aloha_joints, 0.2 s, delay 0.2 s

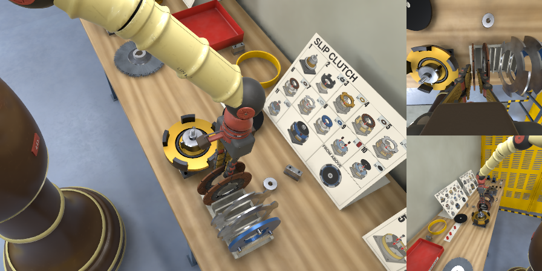R joints 9 45 33 57 -4 49 -28, 707 -122 143, -10 -4 -99, 36 -93 0, 16. Torso joints 395. Base. Camera 609 -535 962, 5 53 -84, 99 -10 0
[0.160, 0.786, 0.581, 0.997, -0.067, 0.863, -0.483, 0.12, 0.395, 0.000, 0.000, 0.000]

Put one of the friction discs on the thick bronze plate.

[0.160, 0.787, 0.580, 0.995, -0.068, 0.865, -0.483, 0.01, 0.395, 0.000, 0.000, 0.000]
